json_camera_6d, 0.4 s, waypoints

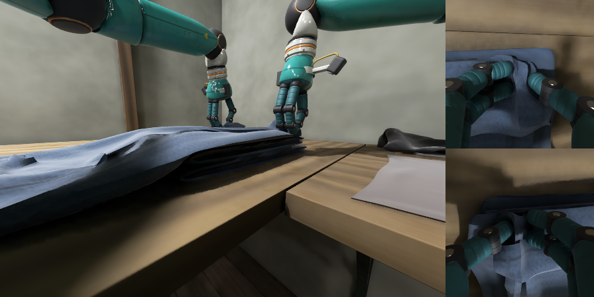R 159 -45 340, -4 99 14, -76 6 -64, 12, tips 0 -16 145, 12 15 146, -12 13 145. L 5 -80 515, 13 89 44, 74 -38 55, 15, tips 0 17 145, 12 -15 146, -12 -14 145. Base. Head -5 10. Camera 891, 0 -99 -17
{"right": {"position": [0.159, -0.045, 0.340], "rotation": [0.643, 0.134, -0.754, -0.765, 0.063, -0.641], "gripper": 0.012, "thumb": [0.000, -0.016, 0.145], "index": [0.012, 0.015, 0.146], "middle": [-0.012, 0.013, 0.145]}, "left": {"position": [0.005, -0.080, 0.515], "rotation": [-0.655, -0.257, 0.711, 0.744, -0.383, 0.547], "gripper": 0.015, "thumb": [0.000, 0.017, 0.145], "index": [0.012, -0.015, 0.146], "middle": [-0.012, -0.014, 0.145]}, "base": [0.000, 0.000, 0.000], "head": [-0.088, 0.173]}

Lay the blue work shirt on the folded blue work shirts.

{"right": {"position": [0.163, -0.043, 0.344], "rotation": [0.643, 0.129, -0.755, -0.765, 0.064, -0.641], "gripper": 0.044, "thumb": [0.000, -0.034, 0.146], "index": [0.012, 0.025, 0.147], "middle": [-0.012, 0.033, 0.147]}, "left": {"position": [0.010, -0.077, 0.521], "rotation": [-0.655, -0.278, 0.703, 0.749, -0.360, 0.556], "gripper": 0.039, "thumb": [0.000, 0.025, 0.146], "index": [0.012, -0.031, 0.147], "middle": [-0.012, -0.032, 0.148]}, "base": [0.000, 0.000, 0.000], "head": [-0.087, 0.173]}
